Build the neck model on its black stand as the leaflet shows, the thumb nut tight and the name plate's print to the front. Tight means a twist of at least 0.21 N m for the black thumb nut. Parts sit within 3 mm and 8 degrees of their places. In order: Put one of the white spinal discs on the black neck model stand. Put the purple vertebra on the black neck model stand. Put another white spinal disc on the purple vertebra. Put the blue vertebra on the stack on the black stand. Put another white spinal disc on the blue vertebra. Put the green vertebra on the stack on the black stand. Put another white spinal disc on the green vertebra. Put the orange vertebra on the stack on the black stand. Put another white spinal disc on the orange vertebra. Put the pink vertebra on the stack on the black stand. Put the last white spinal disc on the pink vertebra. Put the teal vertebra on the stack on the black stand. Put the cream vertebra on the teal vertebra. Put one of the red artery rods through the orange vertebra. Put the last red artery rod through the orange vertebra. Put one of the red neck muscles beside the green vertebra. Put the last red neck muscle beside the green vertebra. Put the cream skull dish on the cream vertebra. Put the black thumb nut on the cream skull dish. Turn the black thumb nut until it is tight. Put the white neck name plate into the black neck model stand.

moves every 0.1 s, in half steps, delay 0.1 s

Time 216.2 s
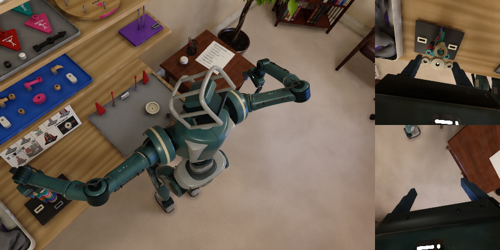C561 R651833500499600501461499592110e673744435 L385835335499600499567502574074e457769317

L500510500
L500510500
L502508499
hold
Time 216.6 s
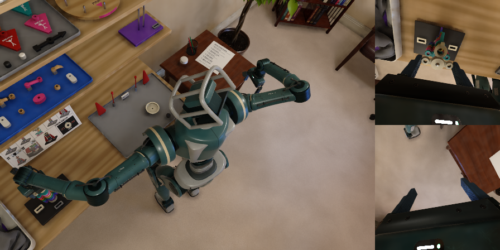C561 R651833500499600501461499592110e673744435 L385837335499600499567502574074e457770317

hold
L501514497499500498506
L501526497
L501532497
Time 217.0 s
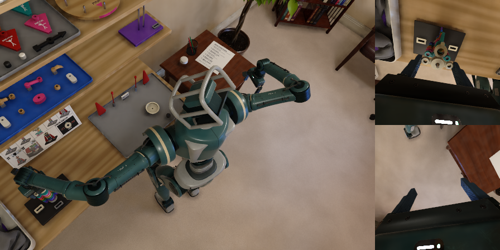C561 R651834500499600501461499592110e673744435 L385840335499600499567501574075e456770318

L501530497
L501520497
hold
hold
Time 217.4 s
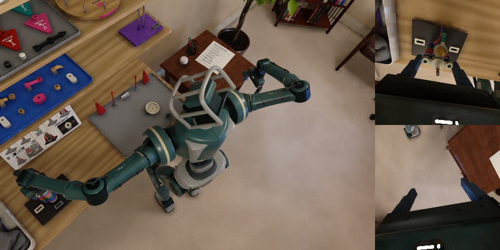C561 R651833500499600501461499592110e673744435 L385844335499600499567501574075e456771318

L501500497500500500514
L501500497500500500512
hold
hold
L501498497
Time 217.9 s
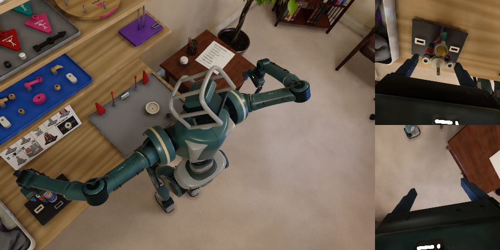C561 R651833500499600501461499592110e673744435 L385844335499600499567501574089e456771318

L514490486
L528484472500500500496e529486476
L534510453505500507500
L536540448511500511496
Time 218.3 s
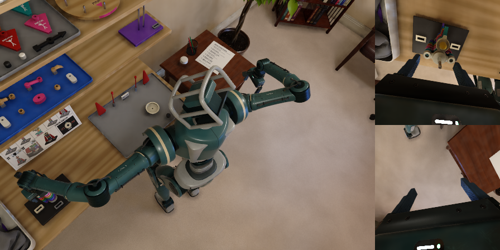C561 R651833500499600501461499592110e673744435 L389842331498600499567502574083e462768313

L551546498510498509500
L564532563507500508495
L571516604504500505500e531476486
L569504611
